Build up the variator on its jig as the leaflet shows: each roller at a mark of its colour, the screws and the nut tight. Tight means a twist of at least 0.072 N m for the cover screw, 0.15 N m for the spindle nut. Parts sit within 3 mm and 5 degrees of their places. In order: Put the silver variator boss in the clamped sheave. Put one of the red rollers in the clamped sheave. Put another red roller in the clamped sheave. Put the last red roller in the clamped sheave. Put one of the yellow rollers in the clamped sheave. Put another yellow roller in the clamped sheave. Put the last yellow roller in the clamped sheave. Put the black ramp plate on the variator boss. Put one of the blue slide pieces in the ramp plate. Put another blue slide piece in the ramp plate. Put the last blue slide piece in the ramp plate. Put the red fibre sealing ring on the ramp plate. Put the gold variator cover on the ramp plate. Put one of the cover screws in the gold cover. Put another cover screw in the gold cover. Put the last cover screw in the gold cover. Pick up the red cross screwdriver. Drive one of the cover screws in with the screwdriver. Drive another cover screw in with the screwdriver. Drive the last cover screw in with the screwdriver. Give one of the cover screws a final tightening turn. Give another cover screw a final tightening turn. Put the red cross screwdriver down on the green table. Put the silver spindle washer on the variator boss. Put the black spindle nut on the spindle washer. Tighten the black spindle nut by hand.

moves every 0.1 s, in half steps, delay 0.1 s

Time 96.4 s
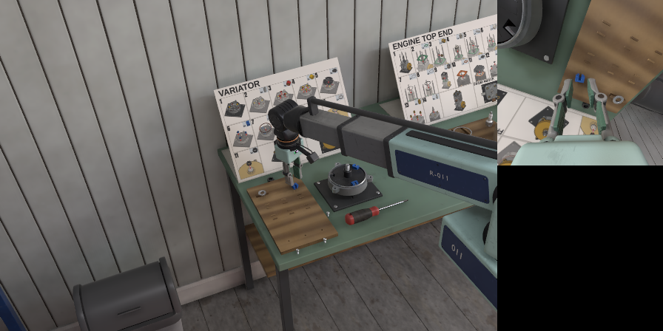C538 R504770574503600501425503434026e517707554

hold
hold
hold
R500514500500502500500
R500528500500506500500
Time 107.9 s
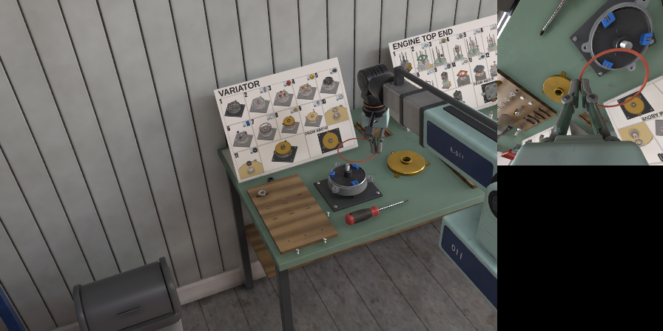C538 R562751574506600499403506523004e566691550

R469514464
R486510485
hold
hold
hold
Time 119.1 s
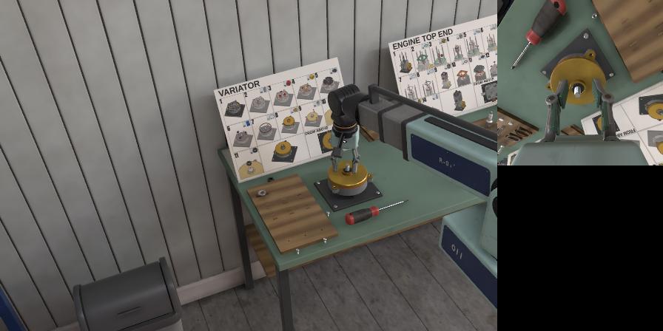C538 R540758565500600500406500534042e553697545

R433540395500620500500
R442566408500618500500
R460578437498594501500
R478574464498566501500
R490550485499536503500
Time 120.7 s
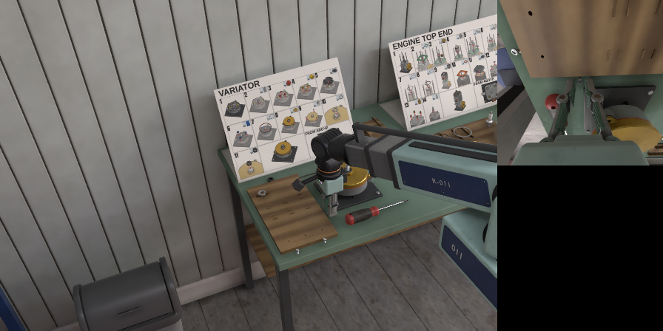C538 R528778545500600500467500594017e542713526

hold
hold
hold
R500500500500500500483
hold
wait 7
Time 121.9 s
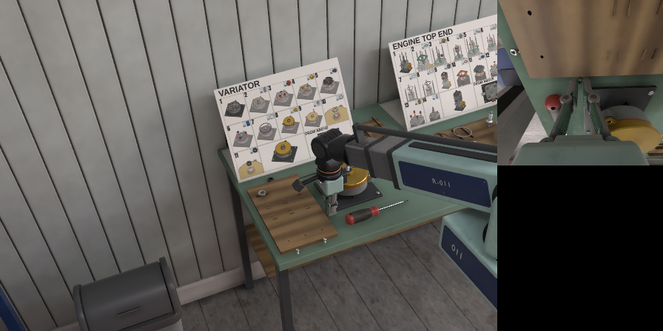C538 R528778545500600500467500594008e542713526

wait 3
R500490500
R500478500500498500500
R502452508500484500500
R505428520500464500500
R511408546500434500500
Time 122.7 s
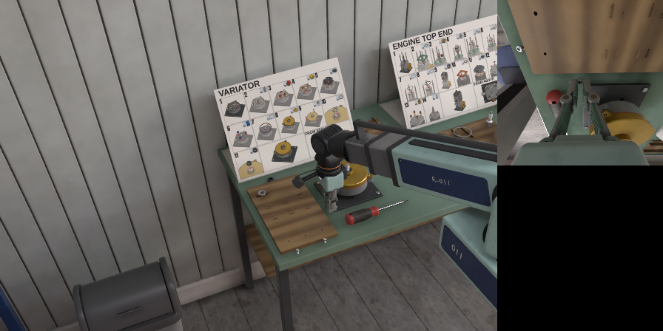C538 R528773545500600500463500593008e542710526

R518402574500408500500
R523412598500388500500
R526426614499378498500
R530448626501374497500
R531468632502376499500
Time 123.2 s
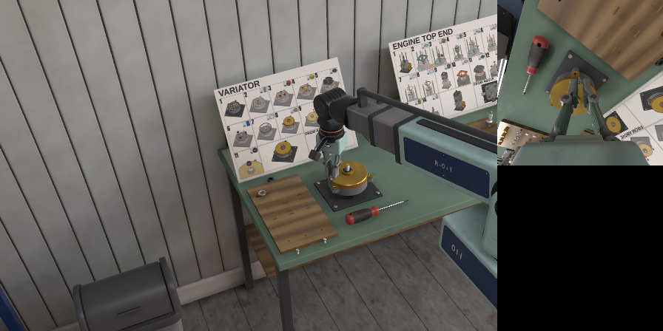C538 R532755562500600499411500546008e544695539

R531502627500386500500
R529528615500400500500
R520550582500424500500
R512554548502450499500
R504540518502474499500
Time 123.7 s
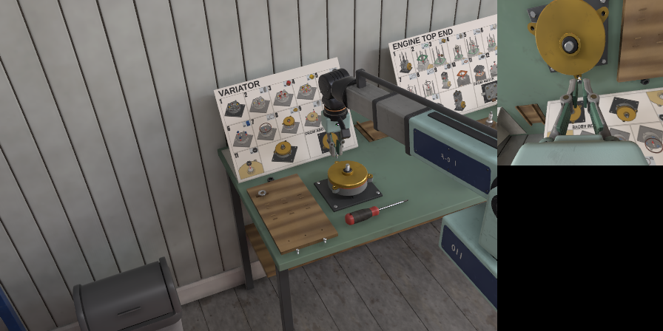C538 R537759587500600499404500472008e548698565

hold
hold
R500500500
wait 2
R500500500499500503500
R500502500
R501506502
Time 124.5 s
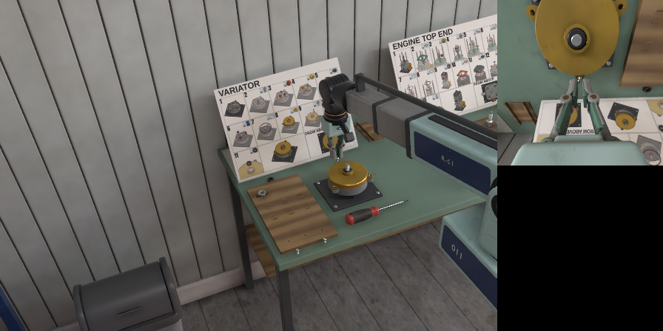C538 R537761587500600500405500467008e548700565

R500510500499500503500
R500514500
R500516500
R500516500
R500512500
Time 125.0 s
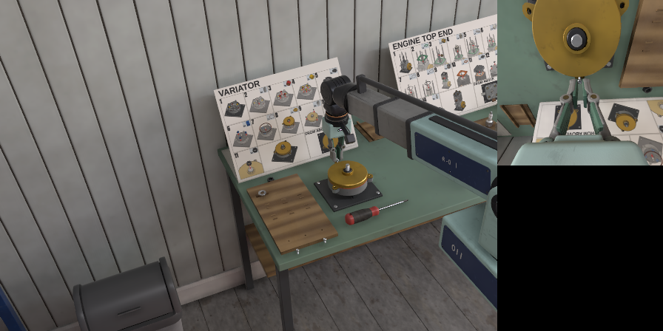C538 R537763587498600499405498467008e549702565

hold
hold
R499502498500500500514
R499502498500500500506
hold
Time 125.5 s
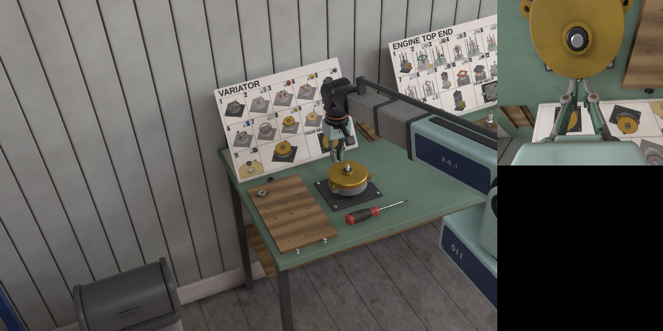C538 R538765587499600500406499467008e549703566

hold
hold
hold
R501486502500500500503
R501470497
R497446479
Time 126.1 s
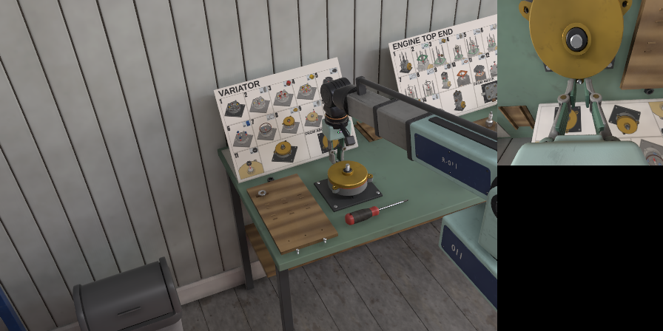C538 R537764587499600499406498467014e549703565

R491434453
R480446414
R474472382
R468504360
R465522355
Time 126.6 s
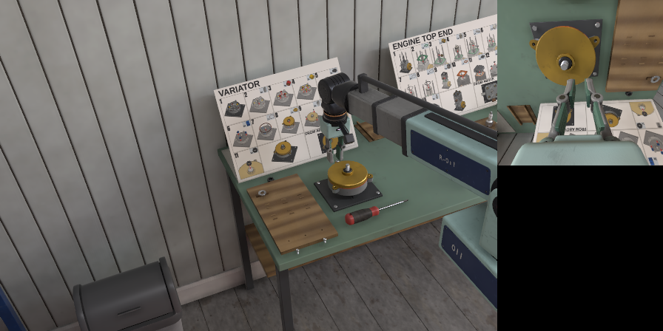C538 R534754572499600500406499467017e547694554

R466536357499500498500
R466542357
R467548358
R467550358500500500500
R468552365
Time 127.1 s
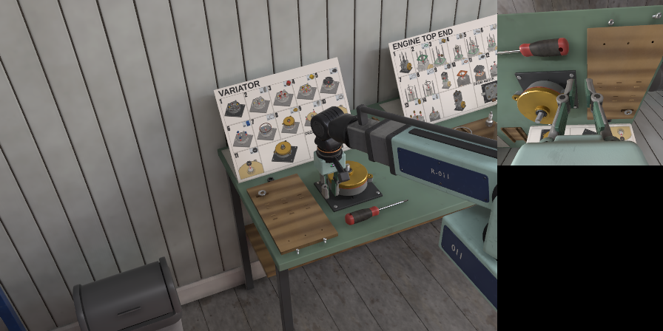C538 R527762542500600500405500467017e543699526

R469552373500500500500
R474546392
R481536416
R489520450
R495510476
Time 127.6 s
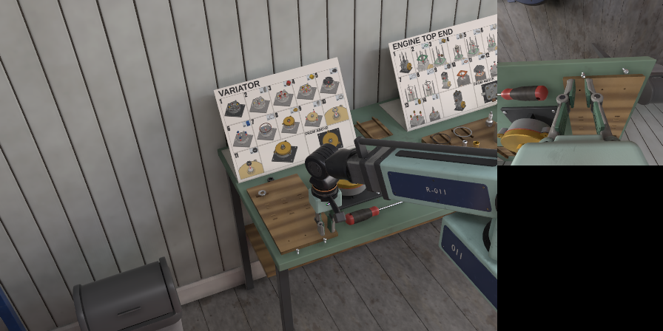C538 R522772518500600500405500467017e539706503

hold
hold
hold
R500514500
R500526500
R500532500
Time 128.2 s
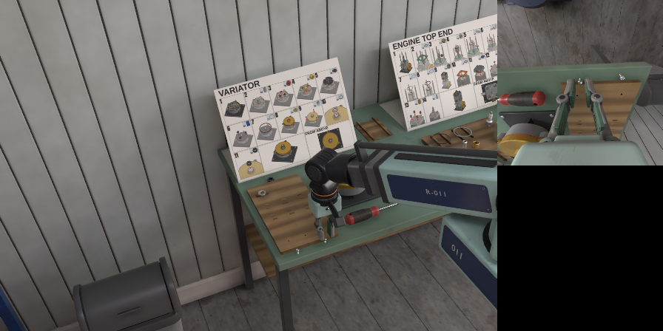C538 R522773517500600500406500467017e539708501

R500528500
hold
R500508500
hold
hold
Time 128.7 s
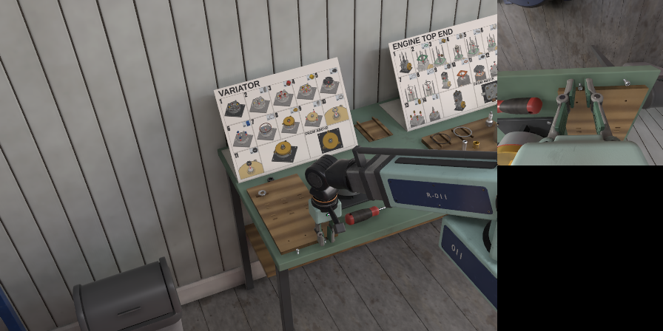C538 R522778517500600500406500467017e539712501

hold
R500500500500500500483
hold
hold
hold
hold
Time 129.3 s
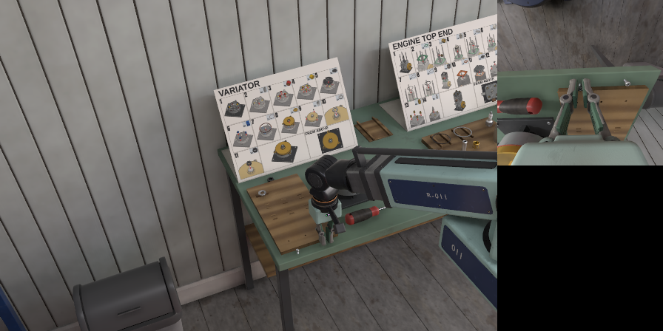C538 R522778517500600500406500467008e539712501

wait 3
R500490500
R501478502500502500500
R503454512500514500500
R507436528500530500500
R515426559500556500500
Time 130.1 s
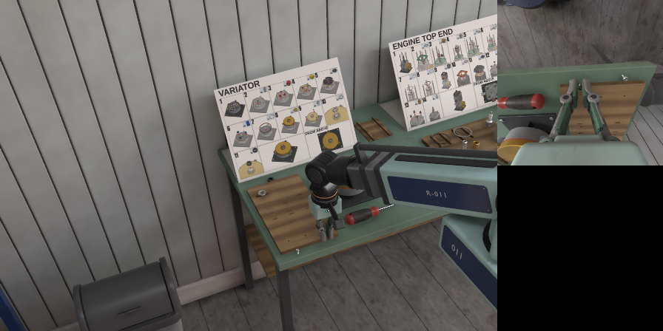C538 R522773517500600500404500471008e539709501

R524428591500578500500
R530442617500596500500
R534458630500604500500
R535476632501600497500
R534490626501590497500
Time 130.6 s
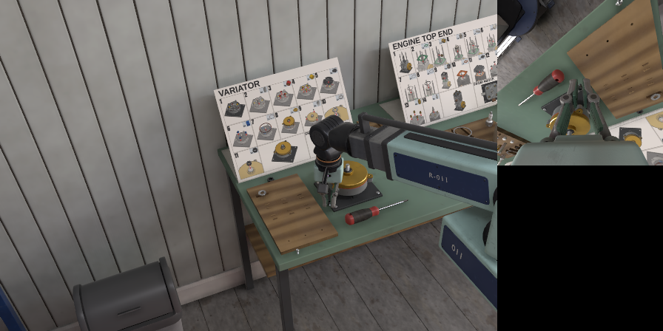C538 R527761538499600499405500530008e542699517

R528504604501566497500
R520510577502544499500
R511510546
hold
R503502505500502500500
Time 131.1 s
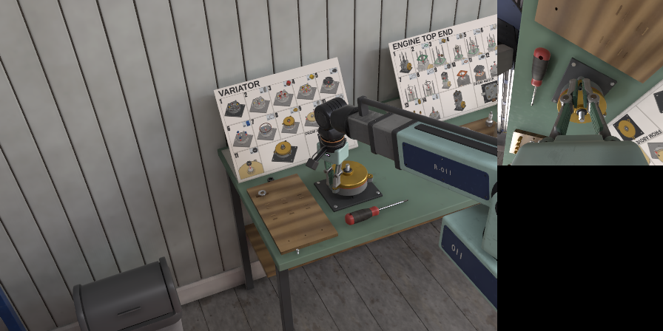C538 R532761556500600500424500565008e545699535

hold
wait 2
R500502500
R500506500
R500512500
R500514500
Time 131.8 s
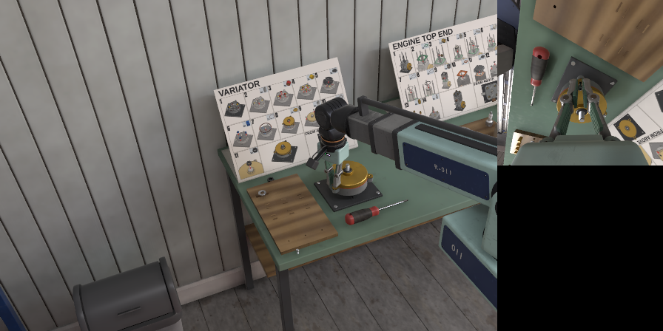C538 R532762556500600500424500565008e545699536

R500516500
R500514500
R500512500
hold
R500502500
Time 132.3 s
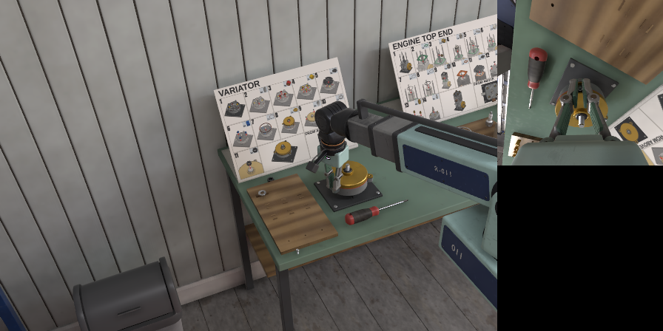C538 R532765556500600500424500565008e545702536

hold
hold
R500500500500500500514
R500500500500500500506
hold
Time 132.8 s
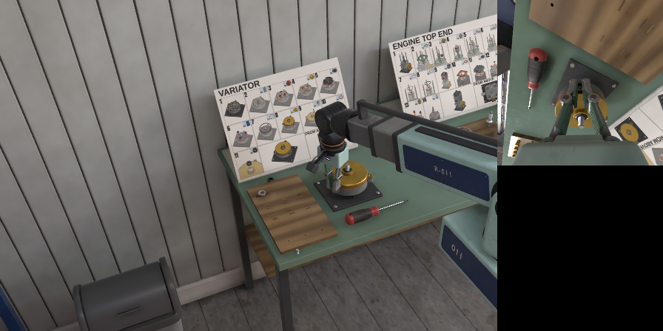C538 R532765556500600500424500565008e545702536

hold
hold
R500500500
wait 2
R500490500500500500503
R498482496
R486476476500490500500
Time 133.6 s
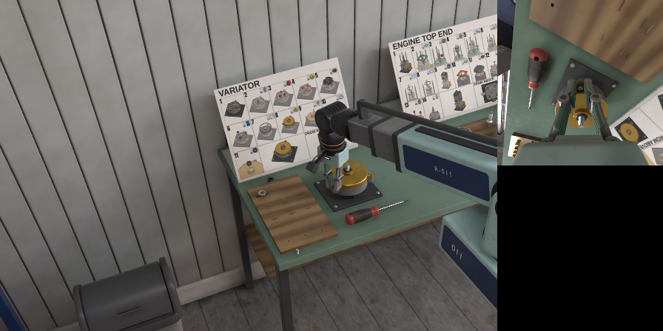C538 R532764556500600500424500565017e545702536

R469478450500478500500
R450490420500458500500
R438502399500442500500
R432516388500426500500
R429522386500418500500
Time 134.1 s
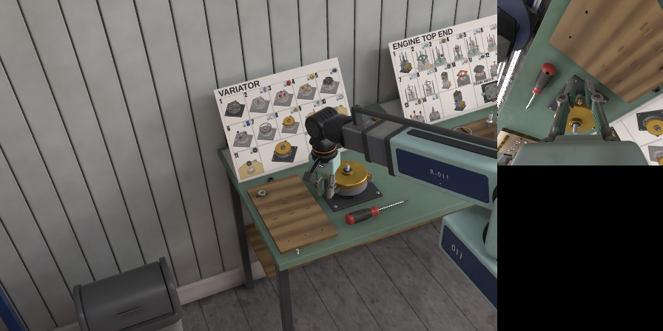C538 R522762540501600500408500539017e537699522

R429530386500414500500
R429532386498416501500
R433536390498424501500
R437538397498432501500
R448534416498450501500
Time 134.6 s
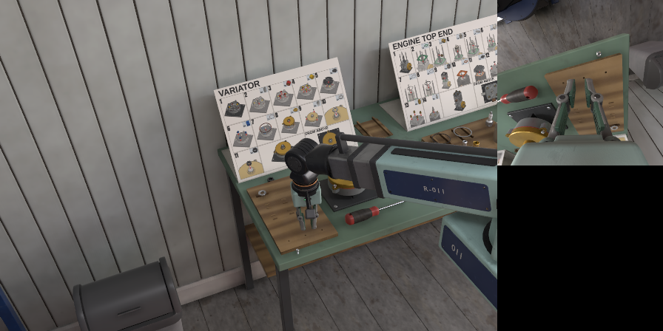C538 R508769517501600500402501482017e526705502

R460528435498466501500
R477518462
hold
hold
hold
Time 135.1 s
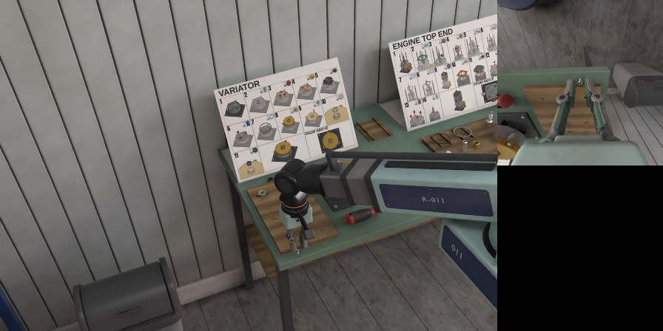C538 R503773508501600500406500467017e522708495

R498514501
R499528503
R499534503
R499528503
R500516500
hold
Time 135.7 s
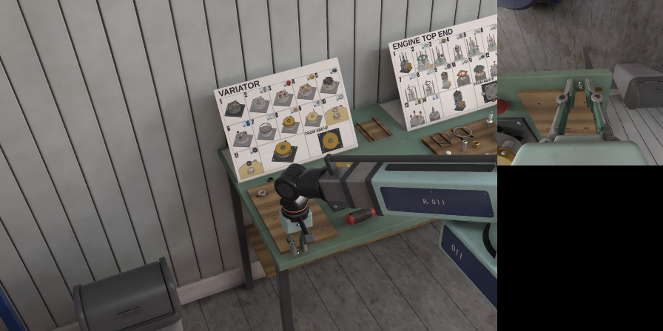C538 R502777508500600500406500467017e522712495

hold
hold
R500500500501500502483
hold
hold
hold
